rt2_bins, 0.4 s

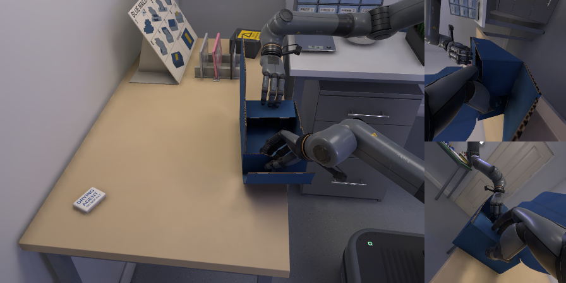R 579 -106 80, 6 39 -92, -13 92 38, 42, tips 17 18 123, 26 76 124, 6 76 125, -15 76 121. L 576 130 37, 69 3 -72, -4 100 0, 0, tips 17 -38 122, 24 -52 124, 6 -50 124, -13 -49 120. Base. Camera 585 867 699, 15 -76 -63, -99 -17 -3

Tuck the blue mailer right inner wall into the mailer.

0 128 128 126 128 128 128 145 128 127 128 128 129 128 128 128 128 128 129 128 128 128 128 128 128 128 255 128 128 128 128 128 128 128 128 128 128 128 128 128 128 128
